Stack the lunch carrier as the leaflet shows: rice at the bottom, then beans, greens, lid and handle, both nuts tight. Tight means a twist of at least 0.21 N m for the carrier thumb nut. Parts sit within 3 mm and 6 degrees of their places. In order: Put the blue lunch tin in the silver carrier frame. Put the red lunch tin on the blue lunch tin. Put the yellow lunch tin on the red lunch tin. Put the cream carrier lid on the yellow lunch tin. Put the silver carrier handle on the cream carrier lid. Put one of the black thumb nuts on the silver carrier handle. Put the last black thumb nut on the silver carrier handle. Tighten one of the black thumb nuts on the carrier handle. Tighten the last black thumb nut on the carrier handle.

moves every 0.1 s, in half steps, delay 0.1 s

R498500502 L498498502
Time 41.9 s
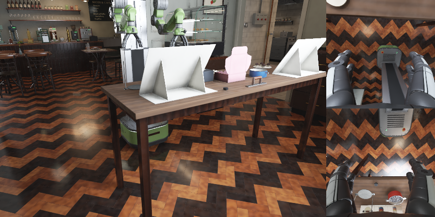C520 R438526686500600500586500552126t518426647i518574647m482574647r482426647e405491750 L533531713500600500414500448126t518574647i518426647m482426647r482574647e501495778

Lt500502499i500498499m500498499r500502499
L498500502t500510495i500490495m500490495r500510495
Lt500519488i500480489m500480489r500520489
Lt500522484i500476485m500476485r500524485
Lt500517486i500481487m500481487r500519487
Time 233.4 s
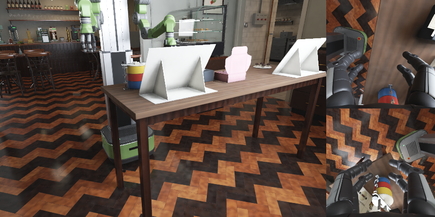C520 R389524578501600499496501600038t518473647i518527646m482527646r482473646e377483652 L506547648502600501569499427089t518556647i518451647m482451647r482550647e467503712

L407502447t500491500i500504500m500504500r500495500
L426502461t500491500r500495500
L459500480t500496500i500513499m500513499r500488499
Lt500502500i500501500m500501500r500498500
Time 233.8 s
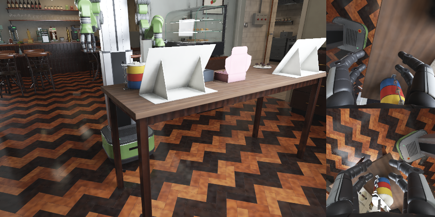C520 R389524578501600500496500600038t518473647i518527646m482527646r482473646e377483652 L490548638501600501570500429075t518546647i518456647m482456647r482545647e465504709

L500498502t500498500
Li500495500
hold
Lr500501500
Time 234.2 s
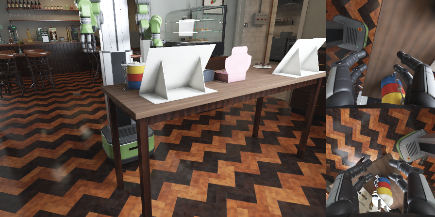C520 R389524579501600500496501600038t518473647i518527646m482527646r482473646e377483652 L488548638500600500570500429070t518543647i518457647m482458647r482542647e465504709

hold
L502500502
hold
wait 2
B498500497
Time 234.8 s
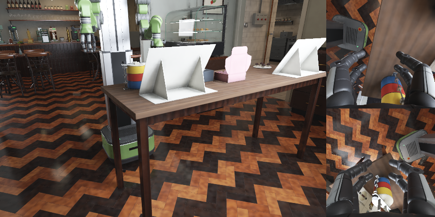C520 R389524578501600500496500600038t518473647i518527646m482527646r482473646e377483652 L488548638500600500570500428070t518543647i518457646m482457647r482542646e465504709

B493498487
B485497473
L495496505 B477495458
B470494446
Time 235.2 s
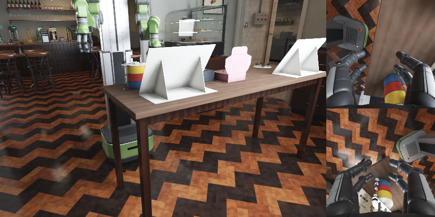C520 R377524583500600500503500600038t518473647i518527646m482527646r482473646e369483659 L480548636500600500565500424070t518543647i518457646m482457647r482542646e460504709

B465493435
B460493428
B458493423
B457493422
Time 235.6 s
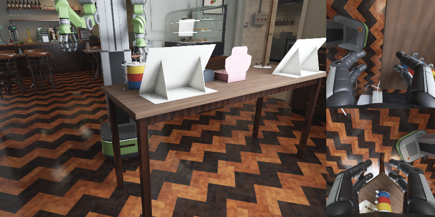C520 R345524602501600499520500598038t518473647i518527646m482527646r482473646e354483673 L455548636501600500551500414070t518543647i518457646m482457647r482542646e451504711

B458493422
B460493427
B464494435
B470495445
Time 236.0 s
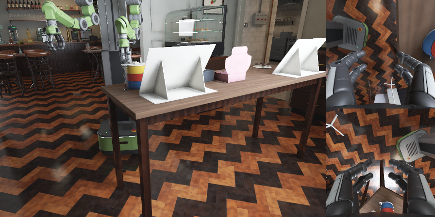C520 R311524631501600499540501591038t518473647i518527646m482527646r482473646e335483699 L426548641501600500532500405070t518543647i518457646m482457647r482542646e438504715

B477495457
B484496471
B492498486
hold
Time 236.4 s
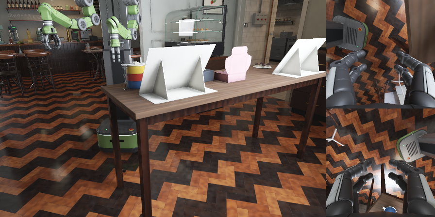C520 R296524650501600499550501586038t518473647i518527646m482527646r482473646e326483718 L412547647501600500521499402070t518543647i518457646m482457647r482542646e431504719

hold
hold
hold
hold
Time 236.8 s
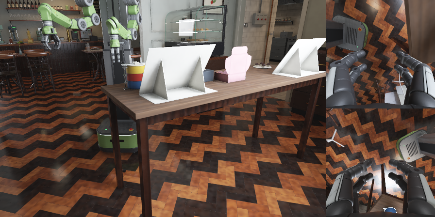C520 R297524649500600499550500586038t518473647i518527646m482527646r482473646e326483718 L412548646500600500521500402070t518543647i518457646m482457647r482542646e431504719

hold
hold
hold
hold
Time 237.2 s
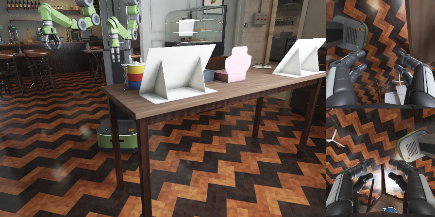C520 R297524650500600499550501586038t518473647i518527646m482527646r482473646e326483718 L412548647500600500521500402070t518543647i518457646m482457647r482542646e431504719

hold
R500504502 L500504502
R501510504e500512500 L501510504e500512500
R501518504e500522500 L501518504e500522500
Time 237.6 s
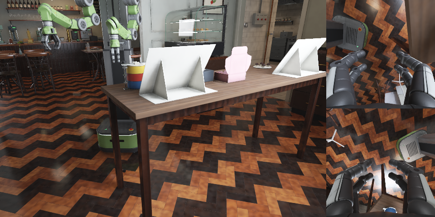C520 R297525649500600499550501586038t518473647i518527646m482527646r482473646e326484718 L412549646500600500521500402070t518543647i518457646m482457647r482542646e431505719

R501526504e500530498 L501528504e500530498
R500534502e500534498 L500534502e500534498
R502540502e500540500 L500540502e500540500
R502546502e500546500 L500546502e500544500
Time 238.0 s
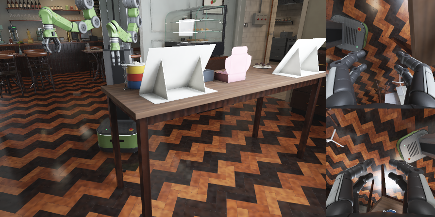C520 R297532650500600499550500586038t518473647i518527646m482527646r482473646e326491718 L412556646500600500521500402070t518543647i518457646m482457647r482542646e431512719

R500552502e500550500 L500554502e500548500
R500552502e500552500 L502554502e500550500
R500548502e500550500 L502548502e500550498
R500546502e500548500 L500546502e500548498
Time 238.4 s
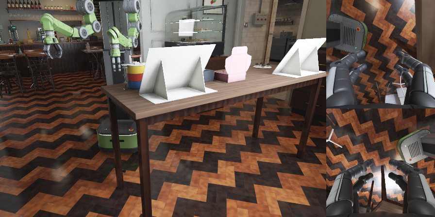C520 R297543649500600499550501586038t518473647i518527646m482527646r482473646e326501718 L412567646500600500521500402070t518543647i518457646m482457647r482542646e431522719

R500546502e500546500 L500544502e500546498
R500544502e500546500 L500544502e500546498
R502542502e500546498 L502544502e500546498
R502544502e500546498 L502546502e500546498
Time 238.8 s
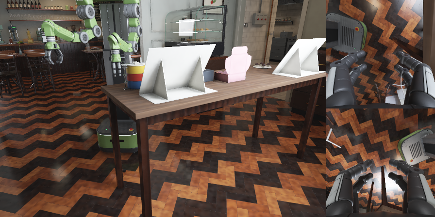C520 R297551649500600499550500586038t518473647i518527646m482527646r482473646e326509718 L412575646500600500521500402070t518543647i518457646m482457647r482542646e431529719

R500546502e500546500 L500546502e500546498
R501544504e500546500 L500542502e500546498
R500544502e500546500 L500544502e500546498
R500542502e500544498 L500542502e500544498
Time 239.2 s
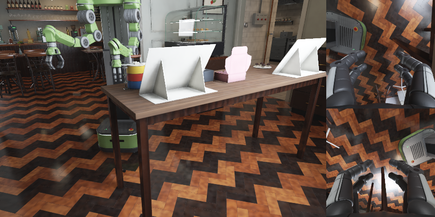C520 R297561650500600499550500586038t518473647i518527646m482527646r482473646e326518718 L412584646500600500521500402070t518543647i518457646m482457647r482542646e431539719

R500544502e500546498 L500546502e500544498
R500542502e500546498 L500542500e500544498
R500546502e500546500 L502546502e500546500
R500542502e500544500 L502544502e500546500
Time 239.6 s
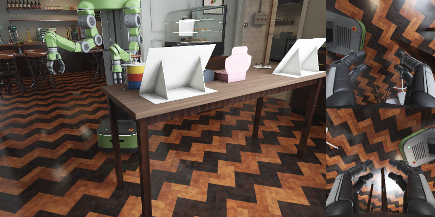C520 R297570650500600499550501586038t518473647i518527646m482527646r482473646e326527718 L412594646500600500521500402070t518543647i518457646m482457647r482542646e431548719

R502542502e500544500 L500542502e500544500
R502538502e500542498 L500540502e500542498
R500542502e500544498 L500542502e500542498
R500542502e500544500 L500542502e500544498
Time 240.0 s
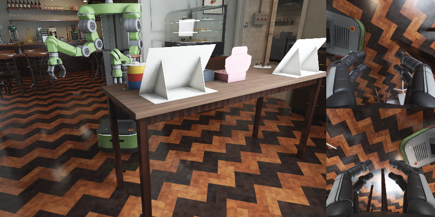C520 R297580650500600499550500586038t518473647i518527646m482527646r482473646e326539718 L412604646500600500521500402070t518543647i518457646m482457647r482542646e431559719

R500544502e500544500 L500544502e500544498
R500540502e500542500 L500540500e500542498
R500542502e500542498 L502542502e500542500
R500542502e500544498 L502542502e500542500
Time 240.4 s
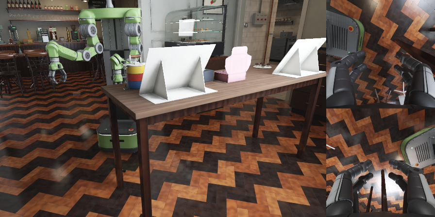C520 R297589650500600499550501586038t518473647i518527646m482527646r482473646e326547718 L412612646500600500521500402070t518543647i518457646m482457647r482542646e431568719

R502542502e500544500 L500544502e500544500
R502540502e500542500 L500540502e500544498
R500542502e500542500 L500540502e500544498
R500542502e500544498 L500542502e500542498
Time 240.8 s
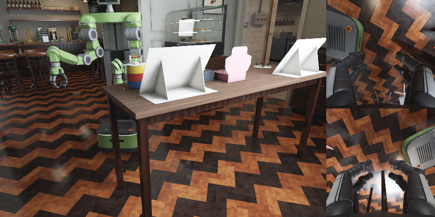C520 R297598650500600499550501586038t518473647i518527646m482527646r482473646e326556718 L412621647500600500521500402070t518543647i518457646m482457647r482542646e431577719

R500540502e500542498 L500542500e500542498
R500538502e500542498 L500540500e500542498
R500540502e500542498 L500540502e500542500
R500540502e500542498 L500540502e500542500
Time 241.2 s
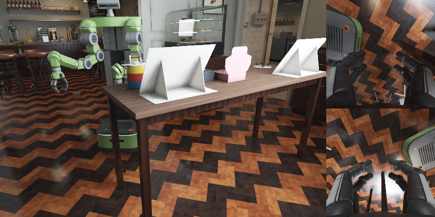C520 R297606650500600499550500586038t518473647i518527646m482527646r482473646e326565718 L412630646500600500521500402070t518543647i518457646m482457647r482542646e431585719

R500538502e500540498 L500538502e500540500
R500532502e500536498 L502532502e500536498
R500522500e500528498 L502524502e499532496
R500514500e500518498 L500514500e499522496
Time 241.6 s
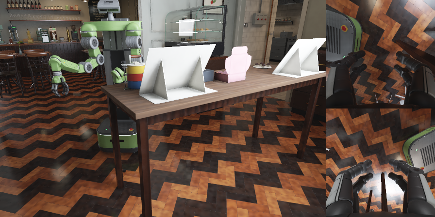C520 R297613650500600499550501586038t518473647i518527646m482527646r482473646e326572718 L412637647500600500521500402070t518543647i518457646m482457647r482542646e431593719

R502508502 L500508500
L500502502
hold
hold
hold
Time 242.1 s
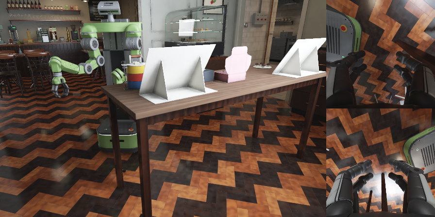C520 R297614650500600499550500586038t518473647i518527646m482527646r482473646e326573718 L412638647500600500521500402070t518543647i518457646m482457647r482542646e431594719

Re498504498 L500502500e500502498
R500506502e500508498 L500508500e500508498
R500514502e500514500 L500514502e500516498
R500522502e500522500 L500522502e500524500
R500528502e500530498 L500528502e500528500
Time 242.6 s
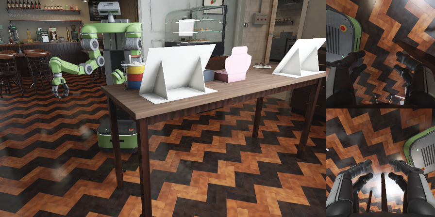C520 R297616650500600499550501586038t518473647i518527646m482527646r482473646e326576718 L412640646500600500521500402070t518543647i518457646m482457647r482542646e431597719

R500536500e500536498 L500536502e500532500
R500542500e500540500 L500542502e500536502
R500542502e500540500 L500542502e500538500
R500540502e500540500 L502540500e500538500
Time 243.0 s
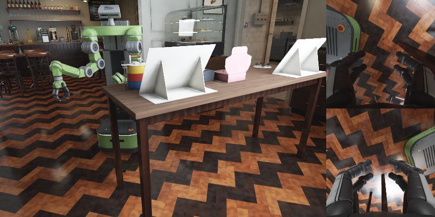C520 R297624650500600499550500586038t518473647i518527646m482527646r482473646e326584718 L412648647500600500521500402070t518543647i518457646m482457647r482542646e431604719

R500536502e500538500 L502538500e500538498
R500536502e500538500 L500538502e500538500
R500534502e500536500 L500534502e500538500
R500536502e500538500 L500536502e500538500
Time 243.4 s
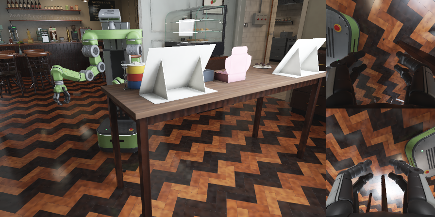C520 R297631650500600499550501586038t518473647i518527646m482527646r482473646e326590718 L412655646500600500521500402070t518543647i518457646m482457647r482542646e431610719

R500536500e500538498 L500536500e500538498
R502536500e500538498 L500538502e500538498
R502536502e500538500 L500536500e500538498
R500538502e500538500 L502538502e500538500
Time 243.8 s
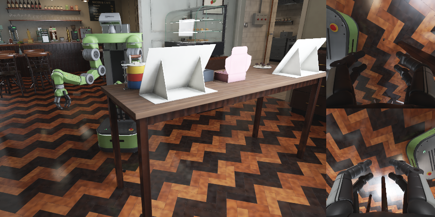C520 R297640650500600499550500586038t518473647i518527646m482527646r482473646e326599718 L412664647500600500521500402070t518543647i518457646m482457647r482542646e431620719

R500538502e500538500 L500538502e500538500
R500538502e500538500 L500538502e500538500
R500534502e500538500 L500534500e500538498
R500536500e500538498 L500536500e500538498
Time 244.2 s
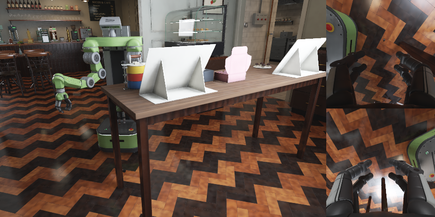C520 R297648650500600499550500586038t518473647i518527646m482527646r482473646e326607718 L412671647500600500521500402070t518543647i518457646m482457647r482542646e431628719

R500538500e500540498 L500538500e500538500
R500538502e500538500 L500538502e500538500
R500536502e500538500 L500536502e500538500
R500534502e500536500 L500536502e500538500
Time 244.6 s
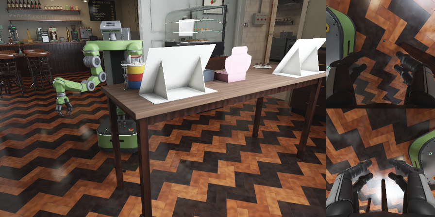C520 R297655650500600499550501586038t518473647i518527646m482527646r482473646e326615718 L412679647500600500521500402070t518543647i518457646m482457647r482542646e431635719

R502536500e500538498 L500538500e500538500
R500536500e500538498 L502536500e500536498
R500534502e500536500 L502534500e500536498
R500534502e500536500 L500534502e500536500
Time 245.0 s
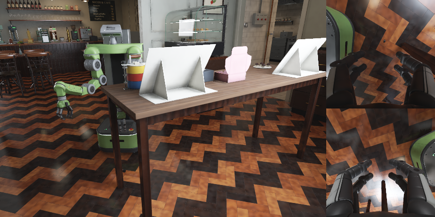C520 R297663650500600499550500586038t518473647i518527646m482527646r482473646e326623718 L412687646500600500521500402070t518543647i518457646m482457647r482542646e431643719

R500534502e500536500 L500534502e500536500
R500534500e500536498 L500534502e500536500
R500534500e500536500 L500536500e500536500
R500534502e500536500 L500534500e500536498
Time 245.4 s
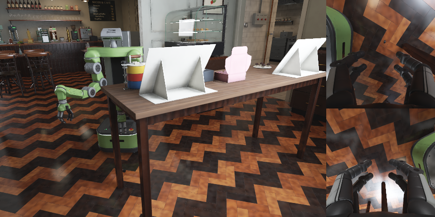C520 R297670650500600499550501586038t518473647i518527646m482527646r482473646e326630718 L412694647500600500521500402070t518543647i518457646m482457647r482542646e431650719

R500536502e500538500 L500536500e500536500
R500534500e500536500 L500532500e500536500
R500534500e500536500 L500534502e500536500
R502534502e500536500 L500536502e500536500
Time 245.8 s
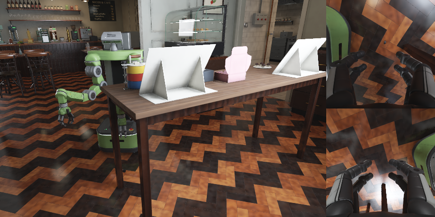C520 R297678650500600499550501586038t518473647i518527646m482527646r482473646e326637718 L412701646500600500521500402070t518543647i518457646m482457647r482542646e431658719

R502536502e500536500 L500538502e500536500
R500534500e500536500 L500536500e500536500
R500534500e500536498 L500534500e500536498
R500536502e500536500 L500534500e500536500
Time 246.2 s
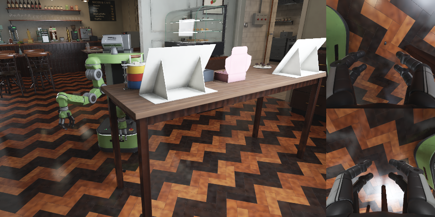C520 R297684650500600499550500586038t518473647i518527646m482527646r482473646e326643718 L412708647500600500521500402070t518543647i518457646m482457647r482542646e431663719

R500534502e500536500 L500534500e500536500
R500532500e500536500 L500534500e500536500
R500532500e500534498 L500534502e500536500
R500534502e500534500 L502534502e500534500
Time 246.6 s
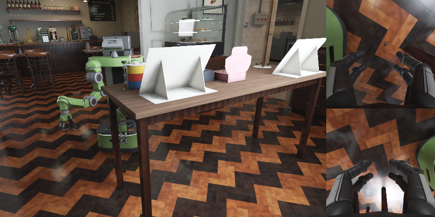C520 R297692650500600499550501586038t518473647i518527646m482527646r482473646e326652718 L412716647500600500521500402070t518543647i518457646m482457647r482542646e431672719

R500532502e500534500 L502532500e500532500
R500530500e500532500 L500530500e500532498
R500530500e500532498 L500530500e500534500
R500532500e500534500 L500532500e500534500
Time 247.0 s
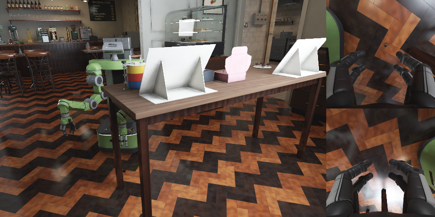C520 R297699650500600499550501586038t518473647i518527646m482527646r482473646e326658718 L412723647500600500521500402070t518543647i518457646m482457647r482542646e431679719

R500530502e500532500 L500530500e500532498
R500522500e498528498 L500522500e498528498
R500514502e498520498 L500514502e498522498
Re498510498 Le500512498
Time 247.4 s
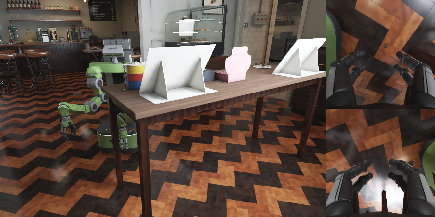C520 R297705650500600499550501586038t518473647i518527646m482527646r482473646e326664718 L412728646500600500521500402070t518543647i518457646m482457647r482542646e431685719

hold
L500500500
hold
hold
L503528485
